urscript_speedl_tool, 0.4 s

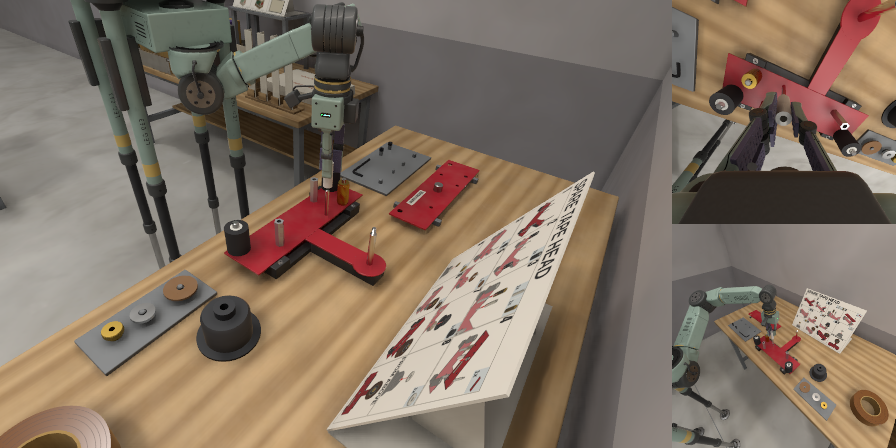R 5 372 670, 0 100 0, -23 0 -97, 17. Base. Camera 522, 3 61 79, 100 -5 0

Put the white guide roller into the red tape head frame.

speedl(in_tool([-0.002, 0.002, 0.009, 0.00, 0.00, 0.00]), a=5)
rq_move(239)
set_base([0.000, 0.000, 0.000])
